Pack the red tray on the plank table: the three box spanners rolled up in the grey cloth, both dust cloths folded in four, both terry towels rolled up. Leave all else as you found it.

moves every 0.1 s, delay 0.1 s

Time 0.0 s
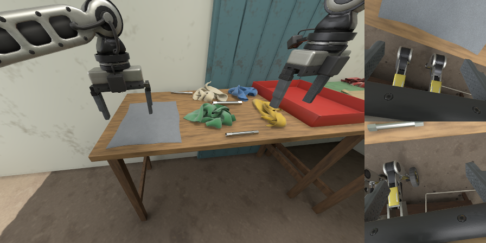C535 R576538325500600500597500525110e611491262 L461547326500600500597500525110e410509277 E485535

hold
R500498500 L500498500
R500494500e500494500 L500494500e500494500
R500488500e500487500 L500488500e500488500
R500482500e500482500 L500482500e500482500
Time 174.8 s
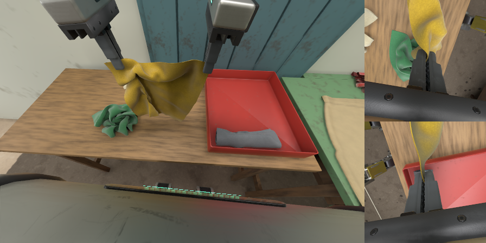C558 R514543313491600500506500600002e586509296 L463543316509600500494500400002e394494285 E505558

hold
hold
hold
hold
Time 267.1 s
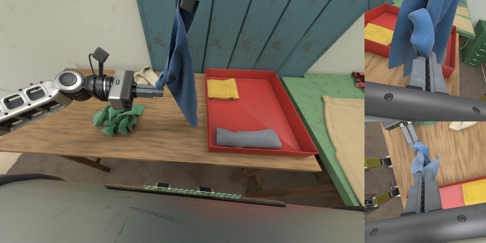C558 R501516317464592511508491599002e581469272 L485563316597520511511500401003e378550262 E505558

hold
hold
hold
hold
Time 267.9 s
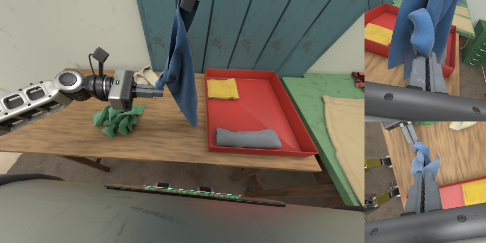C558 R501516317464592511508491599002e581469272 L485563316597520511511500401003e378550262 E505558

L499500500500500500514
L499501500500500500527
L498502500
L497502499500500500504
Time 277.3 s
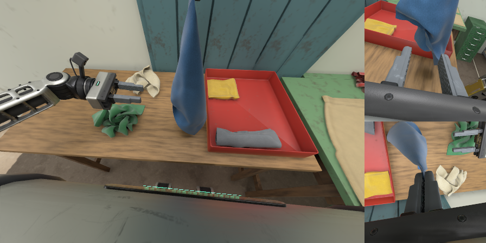C558 R503513316479598501404480483002e577480285 L468568319598517502502500400040e376548257 E505558

R500499498504483500500
R500499498503482500500e500501501
R500499498503482500500
R500498498504483500500
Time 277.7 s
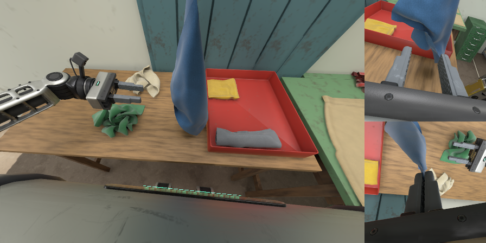C558 R503513315479598501413481455002e577481286 L468568319598517502502500400040e376548257 E505558

R500498498504483499500
R500498498504483499500
R499499499504483500500
R500499498504483500500
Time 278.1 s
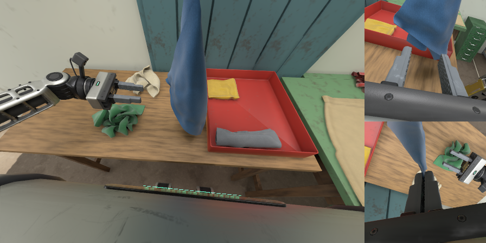C558 R503512315479598502427486433002e577482287 L468568319598517502502500400040e376548257 E505558

R500499498503482500500e500502501
R500498498503482500500
R500498499504483500500
R500499499504484500500
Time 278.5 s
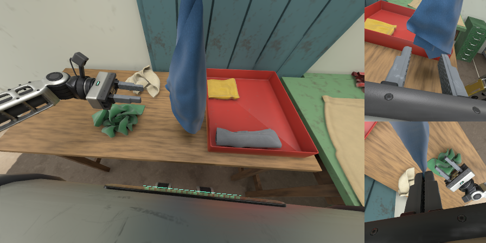C558 R503511314479598501447489416002e577484288 L468568319598517502502500400040e376548257 E505558

R500499499502490500500
hold
hold
R500500500500500500500
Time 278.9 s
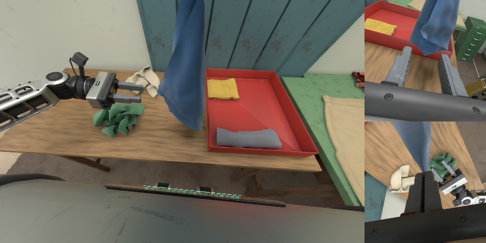C558 R503511314479598501457492410002e577485289 L468568319598517502502500400040e376548257 E505558

hold
hold
hold
hold
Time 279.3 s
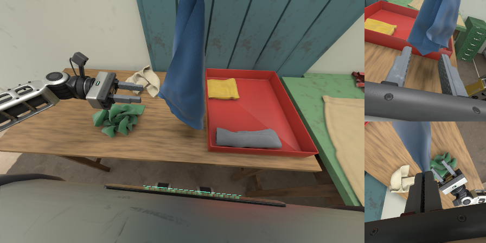C558 R503511314479598501457492410002e577485289 L468568319598517502502500400040e376548257 E505558

hold
hold
hold
hold
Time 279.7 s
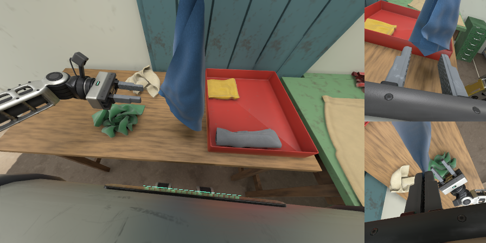C558 R503511314479598501457492410002e577485289 L468568319598517502502500400040e376548257 E505558

hold
hold
hold
hold
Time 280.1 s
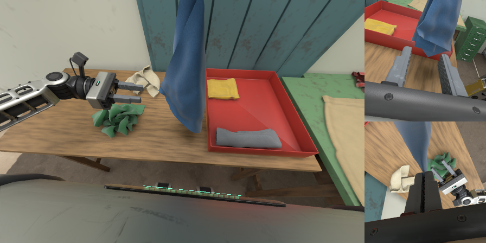C558 R503511314479598501457492410002e577485289 L468568319598517502502500400040e376548257 E505558

hold
hold
hold
L505499504496506502500
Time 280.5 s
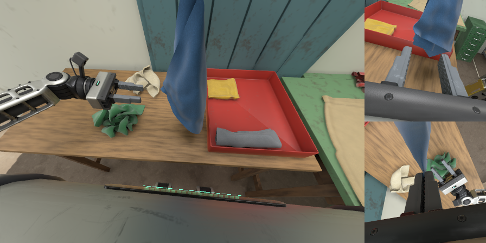C558 R503511314479598501457492410002e577485289 L468568319598517502502500400040e376548257 E505558

L509498507492511504500
L512498509490513505500
L511498508490513506500
L511497508491514506500
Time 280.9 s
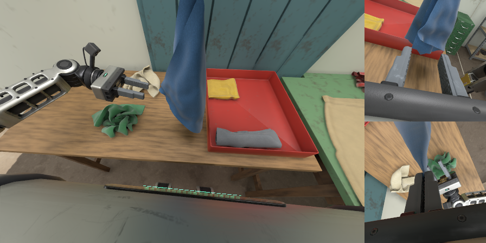C558 R503511314479598501457492410002e577485288 L472567321596522485487489401040e381554266 E505558

L511497509491514505500
L511497509490513505500
L511497508491512505500
L513500502495508503500
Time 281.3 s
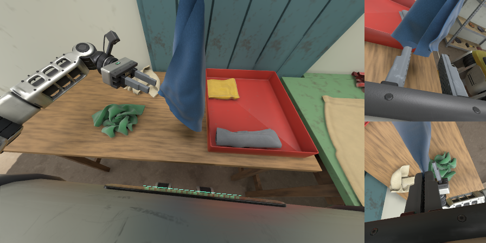C558 R503511314479598501457492410002e577485288 L476566325589525463470473408040e391557281 E505558

L514503496498503501500
L514504492e502501501
L515504492e501501500
L515504493
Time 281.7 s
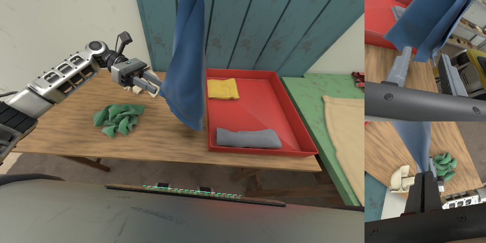C558 R503511313479598501457492410002e577485289 L482567324587526458465470411040e396558286 E505558

L514505494
L509503496
hold
hold
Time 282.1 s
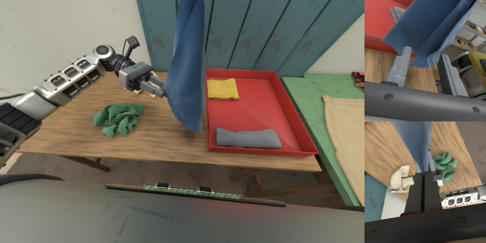C558 R503511314479598501457492410002e577485289 L487568321587526458466470411040e397560286 E505558

hold
hold
hold
hold
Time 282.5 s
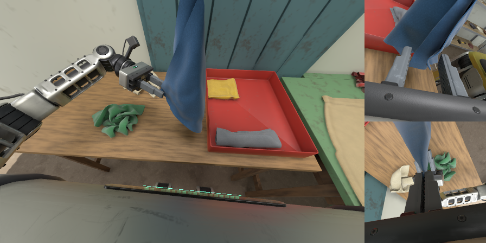C558 R503511314479598501457492410002e577485289 L487568321587526458466470411040e397560286 E505558

hold
hold
hold
hold
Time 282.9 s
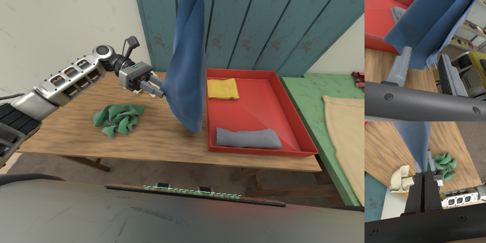C558 R503511314479598501457492410002e577485289 L487568321587526458466470411040e397560286 E505558

hold
hold
L500500500500500500492
hold
hold
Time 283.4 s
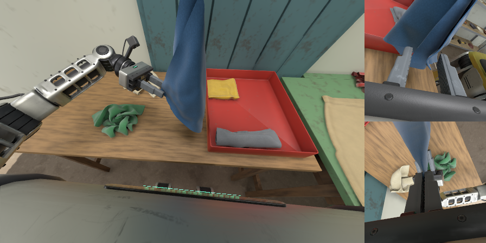C558 R503511314479598501457492410002e577485289 L487568321587526458466470411032e397560286 E505558

hold
L500500500500500500492
hold
hold
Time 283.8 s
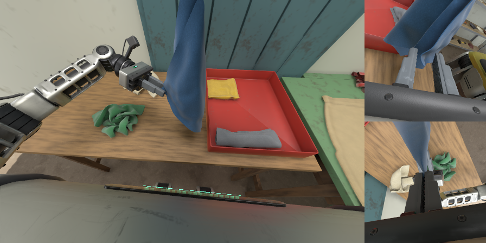C558 R503511314479598501457492410002e577485289 L487568321587526458466470411024e397560286 E505558

hold
L500500500500500500492
hold
hold
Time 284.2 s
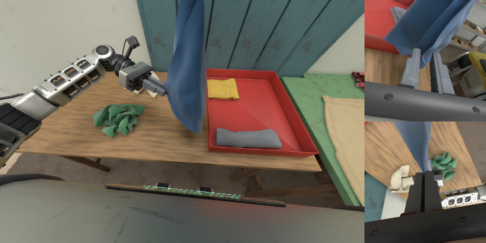C558 R503511314479598501457492410002e577485289 L487568321587526458466470411016e397560286 E505558

hold
L500500500500500500492
hold
L500500500500500500504
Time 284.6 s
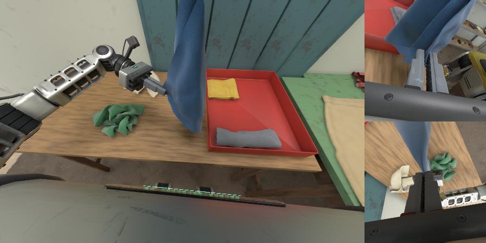C558 R503511314479598501457492410002e577485289 L487568321587526458466470411005e397560286 E505558

hold
L500500500500500500495
hold
hold
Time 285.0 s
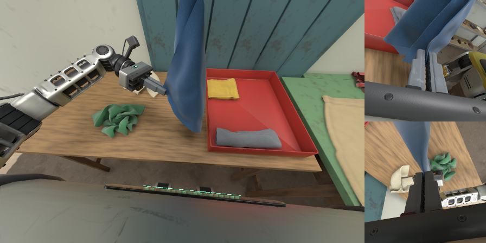C558 R503511314479598501457492410002e577485289 L487568321587526458466470411002e397560286 E505558

hold
hold
hold
R502501500498507500500 L495498500501500503500
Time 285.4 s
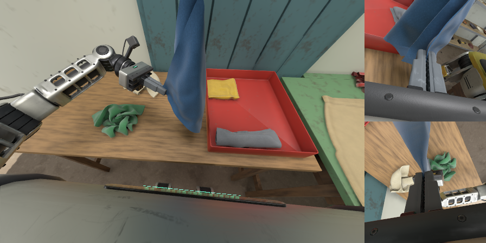C558 R503511314479598501457492410002e577485289 L487568321587526458466470411002e397560286 E505558

R505501500497514500500 L491497500503499505500
R506501500496517500500e506495495 L489496500504499506500
R506501499496517500500e506495494 L489496500503499506500
R505502500496517501500e506497495 L489496501503500506500
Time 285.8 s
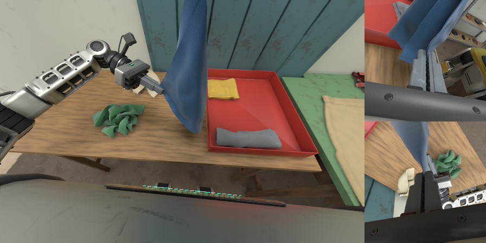C558 R505511314479598501443488419002e579484288 L484568321586532460468471410002e395557285 E505558

R505502500496517501500 L489496501503500506500
R506502500496517500500 L490495500503499506500
R505502500496517500500 L490495500503499506500
R505502500496517500500 L489495500503499506500
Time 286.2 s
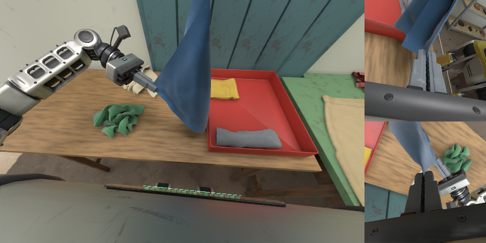C558 R507512313478598500425484436002e581483286 L479565322583542462472473408002e392553285 E505558

R505503501495517500500 L490495500503499506500
R505503500495517500500e506497495 L490494500503499506500
R505503500496518501500e506496494 L490494501503500506500
R505503500497517500500e506497494 L490494500503500506500
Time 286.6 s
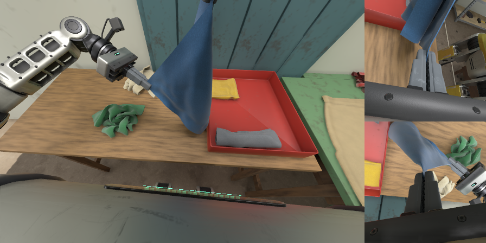C558 R509513314478598499413480455002e583483284 L476564322580549465475474407002e389549284 E505558

R505504501496517500500e505499496 L490494500503499507500
R504504501496517500500e505498496 L490493500503499507500
R504504500496517500500e505499496 L490493500503499506500
R504504500496517501500e505499496 L491493500503499506500
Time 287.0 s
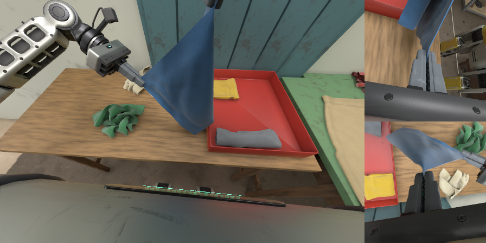C558 R511515314478597500404478484002e585482282 L471560322574559468479476405002e387545284 E505558

R504505501495517501500e505499496 L491493500503499506500
R504505501495517500500 L491493500504500506500
R504505500496517500500 L491493500503499506500
R503505500496517500500 L492492500503499506500
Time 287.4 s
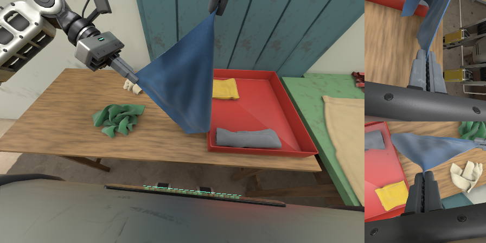C558 R513517314477597499403477510002e587481281 L467557322569567472481479404002e386542283 E505558

R504505501496517500500 L492492500503499506500
R503506501496517500500 L492492500503500506500
R503506501496517501500e504497495 L492491500503500506500
R502506501496517501500 L492491499503499506500
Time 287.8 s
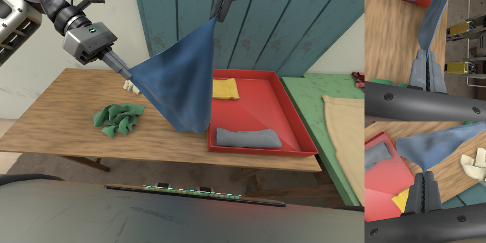C558 R514519314476597499409478535002e589481280 L463554322563574476484482403002e385539283 E505558

R502506501496517500500 L492492499503499506500
R502506500496517500500 L493492500503499506500
R502506501496517500500 L493491500504499506500
R502506501496517500500e502497496 L494490499504499506500
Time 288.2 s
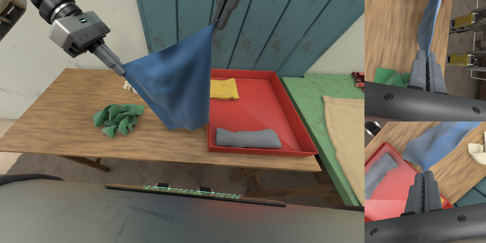C558 R515522315476597500421480558002e590481278 L460550322556580480487485402002e385536284 E505558

R502507501496517500500e501496495 L493490499503499506500
R501507501496518501500e501497496 L494491500502500506500
R501507501496517501500e501498497 L494491500503500506500
R501507501496517501500 L494490500503499506500
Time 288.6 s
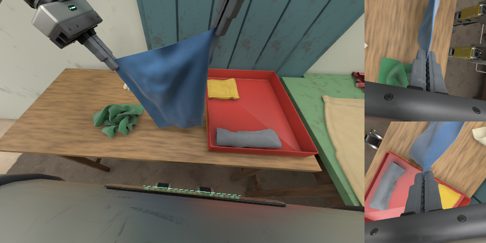C558 R516525315475597500439484577002e591479277 L457546321549586485489489401002e385533285 E505558

R500507501496517500500 L494490499503499506500
R500507501496517500500 L495490499503499506500
R500508501496517500500 L496491500504499506500
R500508501496517501500e499496497 L496490499504499506500e501488502
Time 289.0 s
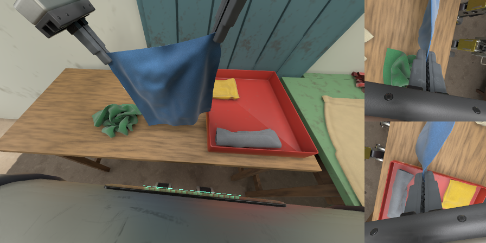C558 R516528315475597501460489591002e591479276 L455542321541590489491493401002e386530286 E505558

R499507501496517501500 L496490499503499506500e501486502
R499507501496517500500 L495490499503500506500e501487503
R498508501495517500500 L496490500503500506500e503488503
R498508501495517500500 L496490500503499506500e502487502
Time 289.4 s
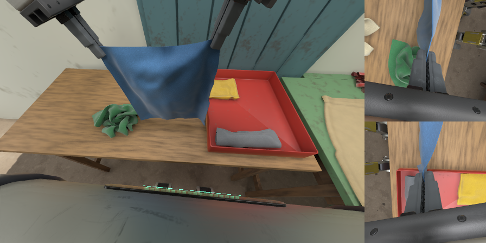C558 R516531316474597501485494599002e590477275 L453538321533594495492497400002e386525287 E505558

R499507501496516500500 L497490499503499506500e501488501
R499504501498510500500 L498493499
hold
hold
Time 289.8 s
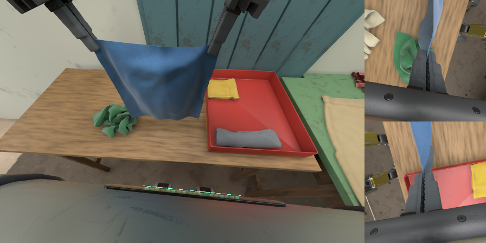C558 R515534316474597501506500600002e589476275 L452534321526597498493500400002e387521288 E505558

hold
hold
hold
hold
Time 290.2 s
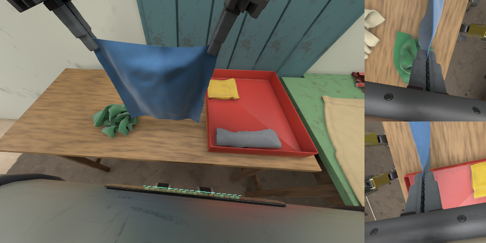C558 R515534316474597501506500600002e589476275 L451534321526597498493500400002e387521288 E505558

hold
hold
hold
hold
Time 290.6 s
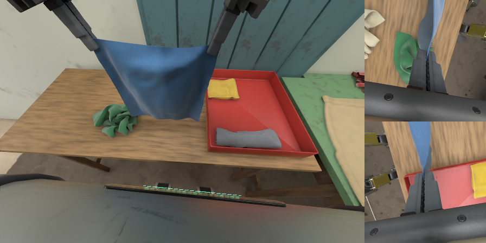C558 R515534316474597501506500600002e589476275 L451534321526597498493500400002e387521288 E505558

hold
hold
hold
hold
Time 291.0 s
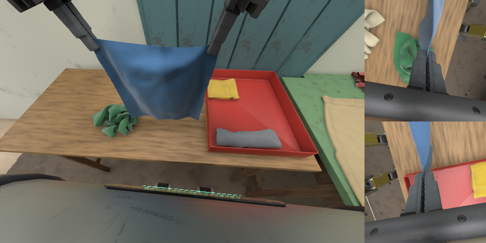C558 R515534316474597501506500600002e589476275 L451534321526597498493500400002e387521288 E505558

hold
hold
hold
Re504507504
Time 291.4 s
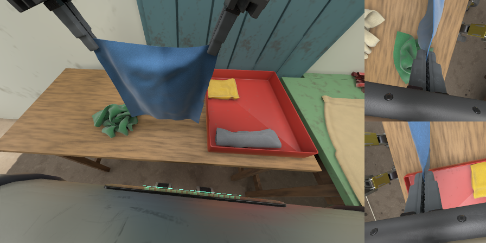C558 R515534316474597501506500600002e589476275 L451534321526597498493500400002e387521288 E505558

Re509517510
Re511525515
Re510527516
Re507526515
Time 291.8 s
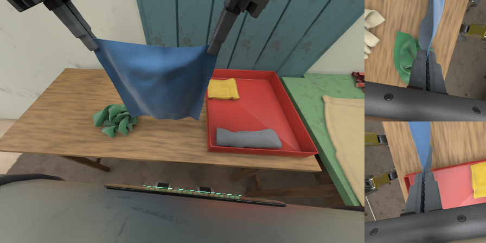C558 R515534316474597501506500600002e591482279 L451534321526597498493500400002e387521288 E505558

Re505527515
Re504529515
Re502530515
Re500529514
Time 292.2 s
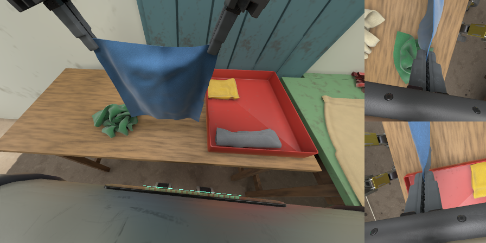C558 R515534316474597501506500600002e594494285 L451534321526597498493500400002e387521288 E505558

R500500499500501500500e497527513 L500500501
R501498494499506499500e498515507 L502498507501505501500e504495505
R502496488497511498500 L505496514502511502500e509489509
R501494485496514497500 L506494517503515503500e511488511
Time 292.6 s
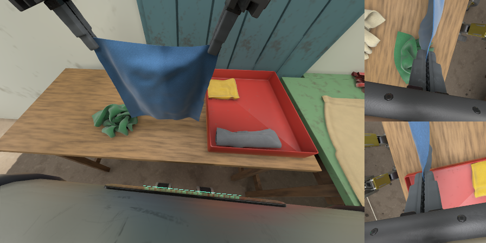C558 R516534316475597502510501600002e593504290 L452534322525597498491500400002e388520288 E505558

R500494485496515496500 L506494517503515502500e513486511
R498495484496515496500 L506495517503515502500e512485509
R497495484496515497500 L507496517503515502500e512487509
R496496485496515497500 L508496517503515502500e513486509
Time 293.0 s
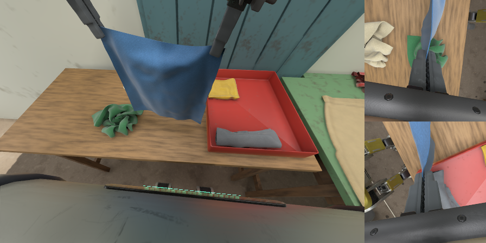C558 R515531309480598501531505595002e592499289 L454531329521598496469503405002e393514293 E505558

R494497485496514497500 L508497517503515502500e513486508
R492497486496514497500 L507497516504515502500e513486507
R491497486496515497500 L507497515504515503500e513486506
R490498486496515496500 L508498515503515503500e514486506
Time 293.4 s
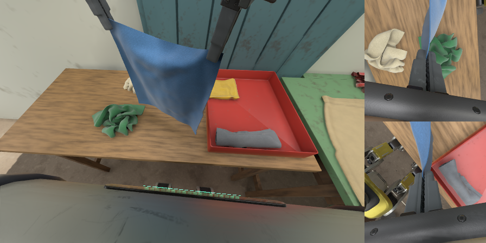C558 R513530303484599500548508587002e590495288 L457530335518598496451505413002e399508297 E505558

R488499487496515496500 L509499514503515502500e514487506
R487500488496515497500 L509500514503514502500e514490506
R486500488497515497500 L508500513503514502500e514491506
R484500488497515497500 L508500512503515502500e513490505
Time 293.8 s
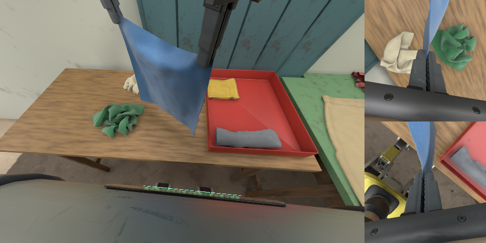C558 R508529297490599497569509572002e584490289 L461529342513599497431507428002e405503299 E505558

R482500489496514497500 L509500511503515502500e513492505
R481501490496514497500 L509501511503515502500
R481502491496515497500e479495504 L509502510503515503500
R480502491496515497500e478497504 L509502508503515503500
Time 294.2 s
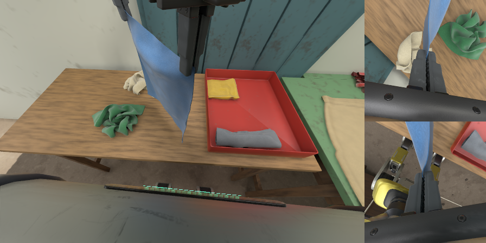C558 R501530292494600493583509555002e575485289 L465530347509600498417507445002e411500302 E505558

R478503491496515497500 L508503508503515502500
R477504492497515497500 L508504507503515502500
R476504493497514497500 L508504506503515502500
R476504494496514497500 L509505505503515502500
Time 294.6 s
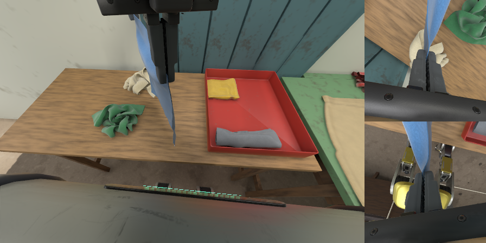C558 R492531289497599489594507534002e565483291 L469531351505600501406505465002e416500304 E505558

R475505495496515497500 L508505504503515502500
R473506496496515497500 L507506503503515503500
R472506497496515497500 L507506502503515503500
R472506498497515497500 L507507501502515502500
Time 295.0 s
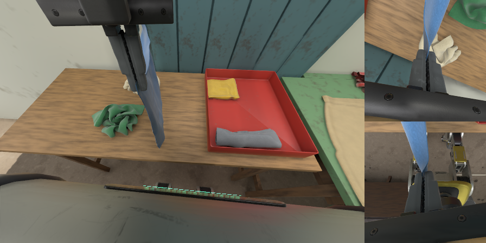C558 R481533287499599484599503513002e553482291 L472533352502600504401503487002e418501306 E505558

R473506498497514498500e472499496 L506507500502514502500e501499501
R482504499498509499500 L503504500502509501500
R493502500
L501500500
